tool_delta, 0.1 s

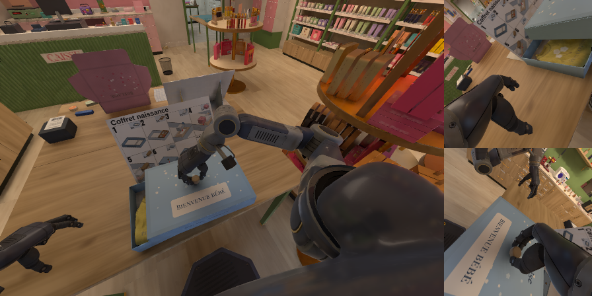R -91 448 253, 1 100 0, -95 0 -31, 18, tips 15 27 124, 24 60 125, 6 61 125, -10 43 56, -22 42 51. L -456 502 71, -1 100 0, -9 0 -100, 91, tips 15 6 124, 24 -100 125, 6 -99 125, -10 -40 66, -22 -39 59. Base. Head -26 49. Camera 616, 0 75 66, 100 0 0

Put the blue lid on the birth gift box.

R495535501500500496485t503527490i498486495m500488494r500500500l501500500 L500500500500500500501t500500500m500500500r500500500l501500499 B500500500
